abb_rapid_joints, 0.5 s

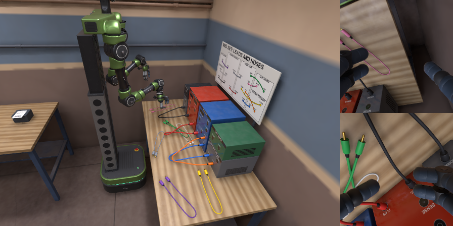R joints -37 0 100 -23 -111 -20, 458 -18 165, 45 14 -88, 47 80 36, 38, tips 0 -28 130, 12 27 131, -12 27 131. L joints 36 -22 138 -10 -76 -147, 331 393 275, 19 -9 -98, 42 91 0, 70, tips 0 44 144, 12 -43 145, -12 -43 145. Torso joints 778. Base. Camera 160 -1420 1061, 19 80 -56, 98 -20 4
T_ROB_R: MoveAbsJ [-36.6,0.4,99.6,-22.7,-111.4,-19.6], vmax, fine, tool0;
T_ROB_R: g_MoveTo 38.0;
T_ROB_R: Set_thumb [0.0,-28.2,129.6];
T_ROB_R: Set_index [11.5,26.9,130.5];
T_ROB_R: Set_middle [-11.5,26.8,131.1];
T_ROB_L: MoveAbsJ [35.7,-21.9,137.9,-10.4,-75.7,-147.4], vmax, fine, tool0;
T_ROB_L: g_MoveTo 70.4;
T_ROB_L: Set_thumb [0.0,44.4,143.9];
T_ROB_L: Set_index [11.5,-43.0,145.2];
T_ROB_L: Set_middle [-11.5,-43.2,145.0];
Set_torso [777.6];
Set_base [0.0,0.0,0.0];

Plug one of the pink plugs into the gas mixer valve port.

T_ROB_R: MoveAbsJ [-46.6,-0.9,92.1,-13.0,-109.7,15.9], vmax, fine, tool0;
T_ROB_R: g_MoveTo 36.2;
T_ROB_R: Set_thumb [0.0,-27.2,129.6];
T_ROB_R: Set_index [11.5,26.8,130.5];
T_ROB_R: Set_middle [-11.5,26.6,131.1];
T_ROB_L: g_MoveTo 70.5;
T_ROB_L: Set_thumb [0.0,44.5,143.9];
T_ROB_L: Set_index [11.5,-43.1,145.1];
T_ROB_L: Set_middle [-11.5,-43.3,144.9];
Set_base [0.0,-0.2,0.0];
